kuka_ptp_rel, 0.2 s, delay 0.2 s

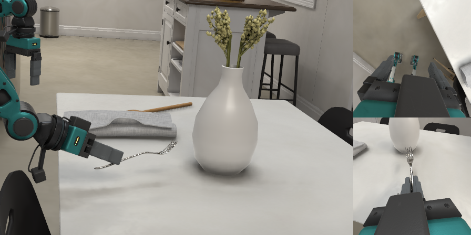R joints 45 140 -105 125 -73 -31 161, 200 -619 813, 79 -45 -41, -40 -89 21, 9. L joints 92 7 -83 77 91 -98 70, 472 -25 830, 0 0 -100, 0 -100 0, 94. Torso joints 17. Camera -680 -1353 1232, 80 53 -27, 57 -81 8

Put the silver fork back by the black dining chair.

R: PTP_REL {A1 -1.37, A2 -1.03, A3 1.62, A4 -1.09, A5 10.77, A6 1.79, A7 -1.52}
R: GRIP(0.0)
L: PTP_REL {A1 0.09, A2 -0.04, A3 0.05, A4 -0.09, A5 0.07, A6 -0.09, A7 -0.03}
SET_torso({t1 -1.0})
